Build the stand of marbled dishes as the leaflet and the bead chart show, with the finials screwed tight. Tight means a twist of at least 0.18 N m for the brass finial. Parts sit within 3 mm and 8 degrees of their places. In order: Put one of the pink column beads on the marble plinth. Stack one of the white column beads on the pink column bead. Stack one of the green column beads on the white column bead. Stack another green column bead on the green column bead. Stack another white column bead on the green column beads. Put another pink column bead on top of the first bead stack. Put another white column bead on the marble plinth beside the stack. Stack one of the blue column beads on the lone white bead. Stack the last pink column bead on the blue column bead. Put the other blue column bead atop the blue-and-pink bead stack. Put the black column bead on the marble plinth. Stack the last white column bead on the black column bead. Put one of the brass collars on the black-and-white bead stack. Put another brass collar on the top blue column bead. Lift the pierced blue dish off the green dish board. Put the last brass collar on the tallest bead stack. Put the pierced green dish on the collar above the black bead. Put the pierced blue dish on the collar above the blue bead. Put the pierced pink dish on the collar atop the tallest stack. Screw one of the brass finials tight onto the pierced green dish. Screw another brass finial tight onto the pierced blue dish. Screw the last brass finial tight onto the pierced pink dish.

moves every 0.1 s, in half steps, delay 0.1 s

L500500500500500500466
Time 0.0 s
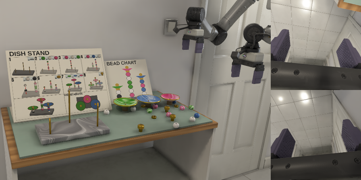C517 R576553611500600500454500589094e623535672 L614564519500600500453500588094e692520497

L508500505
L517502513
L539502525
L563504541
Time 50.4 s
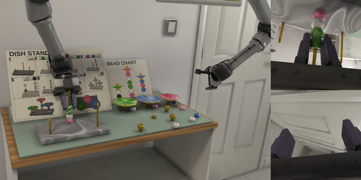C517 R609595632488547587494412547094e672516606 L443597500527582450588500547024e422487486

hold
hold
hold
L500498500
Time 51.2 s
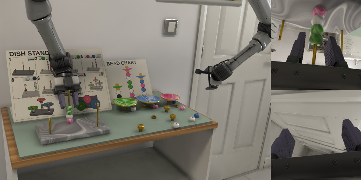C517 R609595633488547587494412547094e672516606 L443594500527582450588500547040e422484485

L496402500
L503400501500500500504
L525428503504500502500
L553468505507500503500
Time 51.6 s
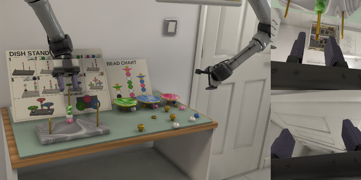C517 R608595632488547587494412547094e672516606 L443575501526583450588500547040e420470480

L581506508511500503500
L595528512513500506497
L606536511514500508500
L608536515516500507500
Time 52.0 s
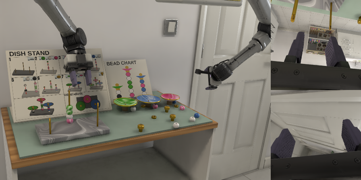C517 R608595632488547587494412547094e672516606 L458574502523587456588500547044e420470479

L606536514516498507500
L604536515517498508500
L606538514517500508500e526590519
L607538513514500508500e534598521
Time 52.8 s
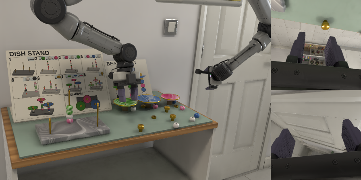C517 R609595633488547587494412547094e672516606 L502589508513596477588500547041e432506485

L607538516514500508500
L607536516517500508500
L604534515517500508500e592576511
L599532516514500508500e591566514
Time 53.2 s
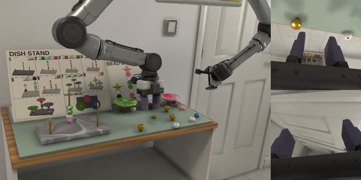C517 R609595633488547587494412547094e672516606 L524597511507599488588500547041e450526486

L591530514514500508500e589556510
L584528509513500506500e581544506
L563520506509500504500
L540512503506500501500
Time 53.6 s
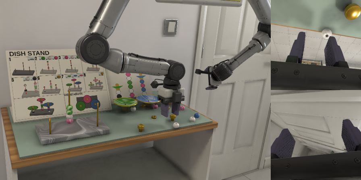C517 R609595632488547587494412547094e672516606 L543604514501600498588500547041e468538489

L517506501
hold
hold
hold
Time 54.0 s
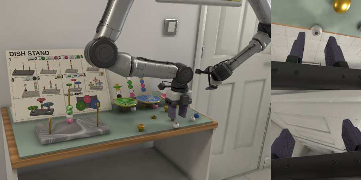C517 R609595632488547587494412547094e672516606 L548606514501600501588499547041e473540489

L500508500
L500522500
L503538501
L503548501
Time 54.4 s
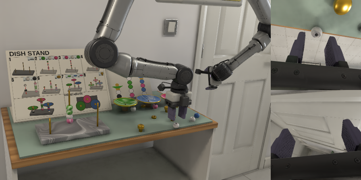C517 R609595632488547587494412547094e672516606 L548608514501600501588499547041e474540489

L501542502501500502500e510508512
L500528500
L500514500
hold
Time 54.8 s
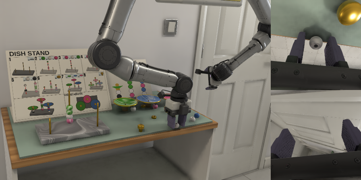C517 R609595633488547587494412547094e672516606 L549616515500600501588500547041e476542491

hold
L498498501500502500460
hold
L500500500
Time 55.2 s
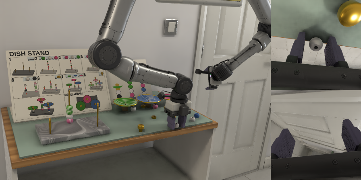C517 R609595632488547587494412547094e672516606 L549616514500600501589500547041e476542491

hold
hold
hold
L500498500
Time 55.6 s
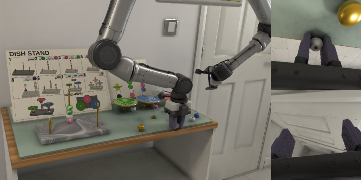C517 R609595632488547587494412547094e672516606 L549616514500600501589500546023e476542491

L497488499
L490478499
L464470495
L435464491
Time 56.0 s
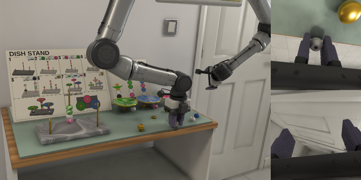C517 R609595632488547587494412547094e672516606 L547613514500600501589499546023e475541490

L410460488e417454484
L400456487e408444485
L395456488e407434483
L396456485e412428480
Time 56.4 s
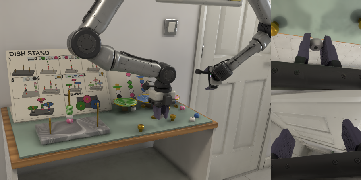C517 R609595633488547587494412547094e672516606 L529605512500600501589499547023e459532487

L395456488e415420480
L394456489e420412482
L393458487e424404481
L394458489e433400483
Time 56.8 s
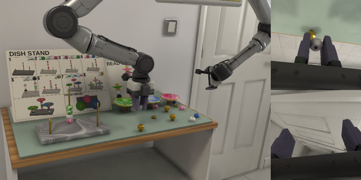C517 R609594632488547587494412547094e672516606 L507595509500600501589499547023e441516483

L395458488
L395458488
L397458487
L397456487
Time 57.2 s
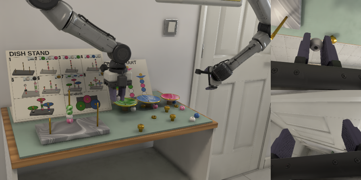C517 R609595632488547587494412547094e672516606 L488588507500600501589499546023e428493479

L397454489
L395452490
L394452489
L395456488
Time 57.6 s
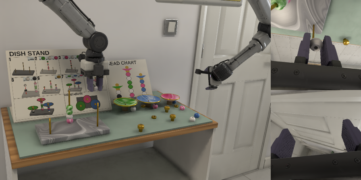C517 R609595632488547587494412547094e672516606 L463577504500600501589499546023e422470475

L405466488
L416480491
L446502494
L476518496
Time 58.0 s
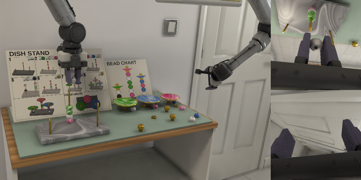C517 R608595632488547587494412547094e672516606 L444571502500600501589499546023e422452473

L496518500
L498508501498500501500
hold
hold
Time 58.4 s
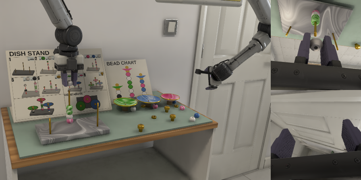C517 R609595632488547587494412547094e672516606 L443573502500600500589500547023e422453474

L501510497
L501522494
L501530494
L499532498
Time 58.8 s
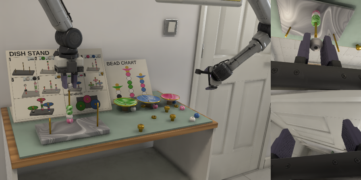C517 R609595632488547587494412547094e672516606 L443576501500600500589500546023e422455474

L500534500
L500534500
L500534500
L499532498
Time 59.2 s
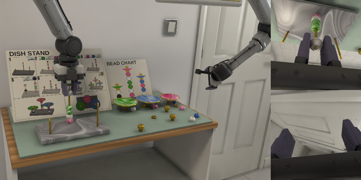C517 R609595633488547587494412547094e672516606 L443583501500600500588500547023e421462475

L501532497
L501530497
L501528497
L501524497
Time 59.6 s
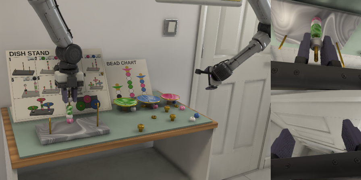C517 R609595633488547587494412547094e672516606 L443590501500600501589500547023e422468476

hold
hold
hold
L499500498500500500518
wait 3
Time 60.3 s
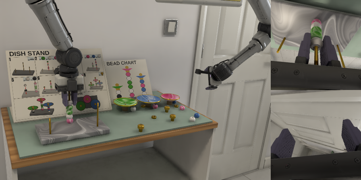C517 R609594633488547587494412547094e672516606 L443592501500600501589500546022e422471476

hold
hold
L501500502
hold
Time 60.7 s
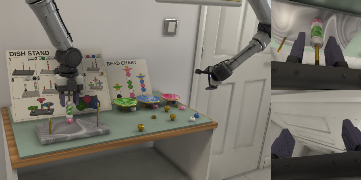C517 R609595633488547587494412547094e672516606 L443592500500600500589500547040e422471476

L501494502
L500480500
L500456500
L501430502
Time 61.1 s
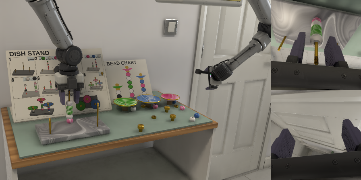C517 R609595633488547587494412547094e672516606 L443590500500600500589500547040e422470476

L510420508500500500504
L527426516
L555458531
L583496542
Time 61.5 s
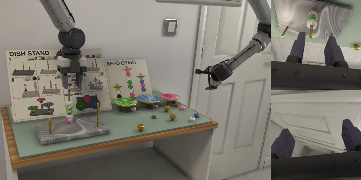C517 R608595632488547587494412547094e672516606 L447574503499600500589500547040e422457474

L600524551501500497504
L602530554499500498497
L598528554500500500500e507610531
L597528557
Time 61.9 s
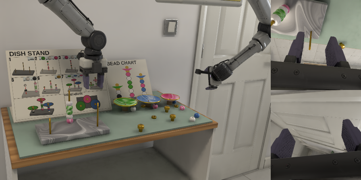C517 R609595632488547587494412547094e672516606 L466578513500600500588500547044e422471476

L597530557
L601532555
L601532552
L600530553
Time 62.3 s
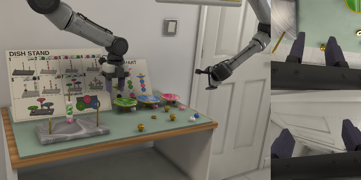C517 R609595632488547587494412547094e672516606 L484584523500600501588500547041e426496484

L600528553
L600528553e566600556
L600528553e570592560
L598526554e576586561
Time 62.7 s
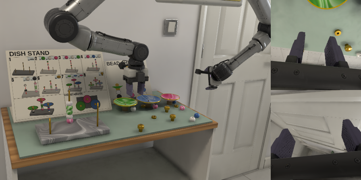C517 R609594632488547587494412547094e672516606 L508591536500600501588500547041e439518495

L601526555e584580558
L603526556e591574559
L606528556e595564558
L604530553500498500500e597554557
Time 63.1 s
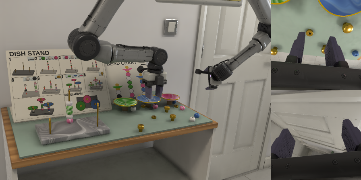C517 R609595632488547587494412547094e672516606 L526596546500600500588500547041e456535507

L603528551e596544555
L600524551e595536554
L596522551e593528550
L587522549e586520547
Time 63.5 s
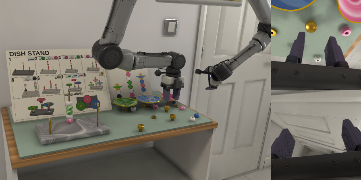C517 R609595633488547587494412547094e672516606 L550602558500600500588500547041e476545519

L572518540
L550512527
L527508514
hold
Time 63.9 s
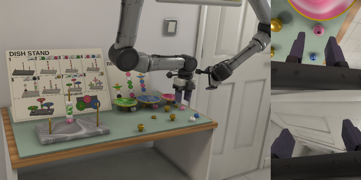C517 R609594633488547587494412547094e672516606 L563606566500600500588500547041e492548527

hold
hold
hold
L500510500
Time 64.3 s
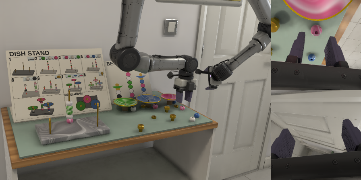C517 R609595632488547587494412547094e672516606 L564606566500600500588500547041e493549528

L498522501
L498538501
L499546503
L501540502
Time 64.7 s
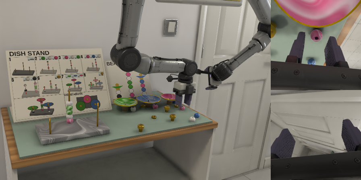C517 R609595633488547587494412547094e672516606 L564612566500600500588500547041e494549528

L501526502
L498512501
L498504501
hold
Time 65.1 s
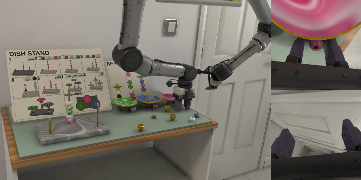C517 R609595632488547587494412547094e672516606 L564617566500600500588500547041e496549527

L500500500500502500460
hold
hold
hold
hold
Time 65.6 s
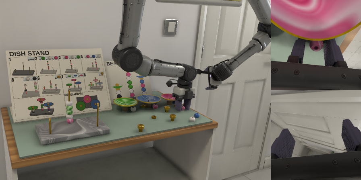C517 R609595632488547587494412547094e672516606 L564617566500600500588500547034e495549528

hold
hold
hold
L500498500
L500486500e492500505
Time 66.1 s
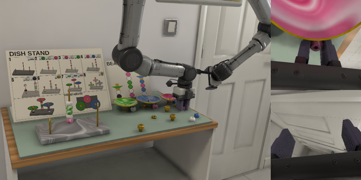C517 R609595632488547587494412547094e672516606 L564617566500600500588500547023e495549528

L497472499e486498504
L479456489e467496492
L457448477
L427456463
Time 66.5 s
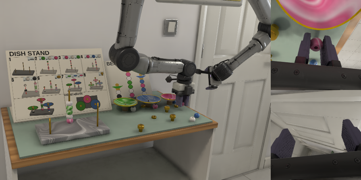C517 R609594633488547587494412547094e672516606 L561610565500600501589499546023e492548528

L408466451
L399472445e399472445
L400472442e399464448
L399472445e400456447
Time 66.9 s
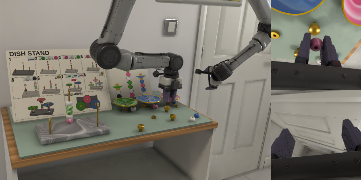C517 R609595632488547587494412547094e672516606 L543602555500600501589499547023e475545518

L398474446e406450444
L397474449e407440442
L399476448e410432443
L399476445e414424443
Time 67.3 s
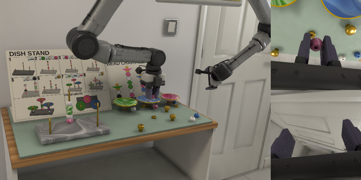C517 R609594632488547587494412547094e672516606 L522596544500600501588499547023e455534506

L400474442e419418442
L399472445
L399472448
L400472447
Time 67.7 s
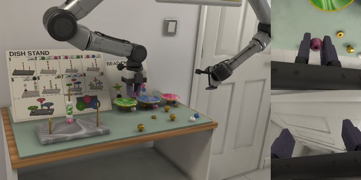C517 R609595632488547587494412547094e672516606 L501591533500600501588500547023e438517494

L401472444
L400472447
L400474449
L400472449
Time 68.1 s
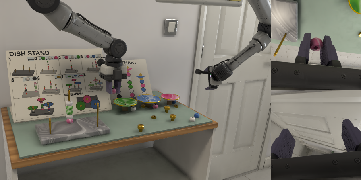C517 R609595632488547587494412547094e672516606 L480585521500600500588500547023e426495484

L402470448
L400470447
L402472446
L408474447
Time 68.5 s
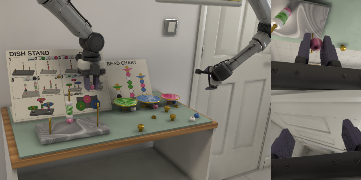C517 R609595633488547587494412547094e672516606 L459579510500600500589500547023e422472477

L416478453
L438484466
L460488478
L482494490
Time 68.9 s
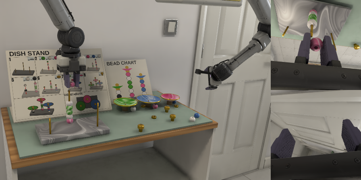C517 R608595632488547587494412547094e672516606 L444574502500600501589500547023e422456474

hold
L500500500
hold
L500502500
L502510499
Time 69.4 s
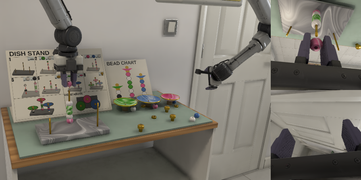C517 R609595632488547587494412547094e672516606 L443574501500600500588500547023e422454474

L502518499
L502526499
L502530499
L500530500
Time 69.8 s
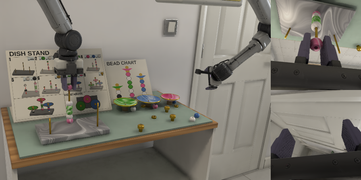C517 R609595632488547587494412547094e672516606 L443578501500600500589500547023e422457474

L500530500
L498530501
L500530500
L499528498
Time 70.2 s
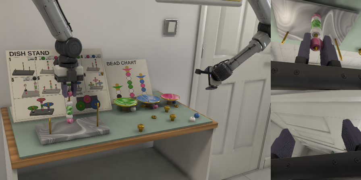C517 R609595632488547587494412547094e672516606 L443584501500600500588500547022e421463475

L499522498
L497512499
hold
hold
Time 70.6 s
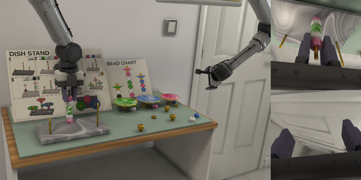C517 R609595633488547587494412547094e672516606 L443588501500600500589500547022e422467475

hold
L497500499500498500518
hold
L497500499500500500500
L500500500
hold
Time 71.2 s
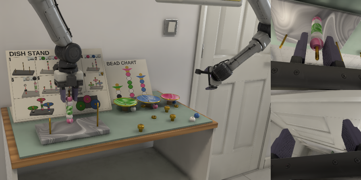C517 R608595632488547587494412547094e672516606 L443588501500600500588500547036e422467475

hold
L500492500
L498480501
L498456501
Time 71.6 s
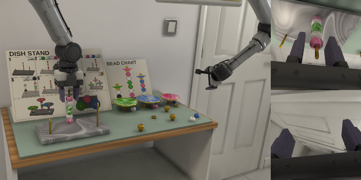C517 R609595633488547587494412547094e672516606 L443587501500600500588500547040e422467475

L500428500
L520428502
L557458512
L592496523
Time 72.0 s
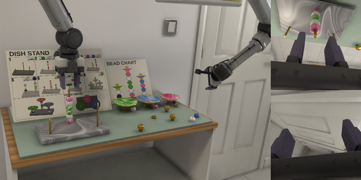C517 R608595632488547587494412547094e672516606 L445575501500600500588500547040e422456474

L605518528
L606528530
L611528530e507604519
L615528529e513612525
